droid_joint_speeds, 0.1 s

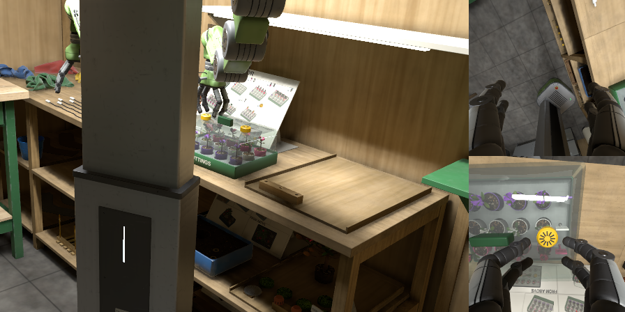R joints -30 41 6 57 133 129 94, 568 86 992, 0 0 -100, 35 94 0, 50, tips 18 -33 147, 18 33 147, -18 33 147, -18 -32 146. L joints 46 -30 85 62 112 157 -164, 333 462 1064, 0 0 -100, 64 -77 0, 126, tips 18 74 147, 18 -74 147, -18 -74 147, -18 74 147. Torso joints 843. Base. Camera -1144 -560 1473, 90 29 -33, 33 -94 8

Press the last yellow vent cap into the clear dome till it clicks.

[-0.06, -0.41, 0.47, 0.38, -0.57, 0.81, -0.52, 0.57, 0.000, -0.010, 0.000, 0.000, 0.014, 0.001, 0.000, 0.000, 0.000, 0.000, -0.013, 0.000, 0.00, 0.00, 0.01, 0.00, 0.00, 0.00, 0.00, 0.00, 0.000, 0.000, 0.000, 0.000, 0.000, 0.000, 0.000, 0.000, 0.000, 0.000, 0.000, 0.000, -0.001, 0.000, 0.000, 0.00]
